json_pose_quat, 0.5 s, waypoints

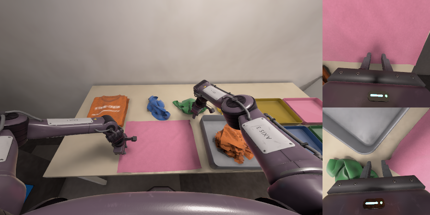R 631 -253 61, 0 0 -100, -70 71 0, 30. L 396 233 18, 0 0 -100, -100 0 0, 30. Base. Head 0 50. Camera 134 1 756, 64 0 -77, 0 -100 0
{"right": {"position": [0.631, -0.253, 0.061], "rotation": [0.000, 0.379, -0.925, -0.001], "gripper": 0.030}, "left": {"position": [0.396, 0.233, 0.018], "rotation": [0.002, 0.707, -0.707, -0.001], "gripper": 0.030}, "base": [0.000, 0.000, 0.000], "head": [0.000, 0.874]}

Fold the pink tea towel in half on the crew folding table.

{"right": {"position": [0.629, -0.246, 0.061], "rotation": [0.001, 0.383, -0.924, -0.001], "gripper": 0.034}, "left": {"position": [0.427, 0.235, 0.053], "rotation": [-0.001, 0.752, -0.660, 0.001]}}
